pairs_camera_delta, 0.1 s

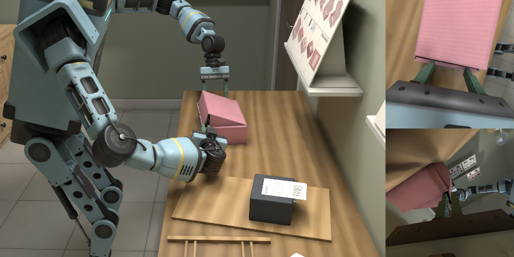R 43 0 1502, -7 -46 89, -96 -21 -18, 9. L 89 -120 1738, 4 100 8, -100 5 -5, 70. Base. Camera 770, -1 -89 -46

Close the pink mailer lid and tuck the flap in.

R: position x=+1 y=+1 z=+0 rotation rx=+0.0 ry=+0.0 rz=+0.1 grip=+1 | L: position x=-1 y=-6 z=+2 rotation rx=+1.5 ry=-0.2 rz=+0.3 grip=-6 | base forward=+0 left=+0 turn_left=+0.0
